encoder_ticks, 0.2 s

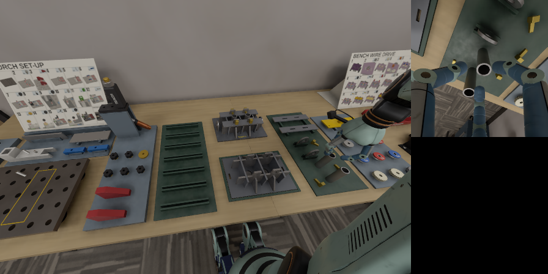R joints 51 5 105 10 63 36, 274 -315 115, 0 0 -100, -1 -100 0, 42, tips 0 -29 147, 26 15 147, -25 15 146. Torso joints 146. Base. Camera 60 199 536, 64 -9 -77, -14 -99 0
2624,2106,3240,2162,2769,2457,42,0,-29,147,26,15,147,-25,15,146,146,0,0,2048

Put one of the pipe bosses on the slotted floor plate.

2628,2114,3233,2159,2765,2454,42,0,-29,147,25,15,147,-25,14,146,146,0,0,2048
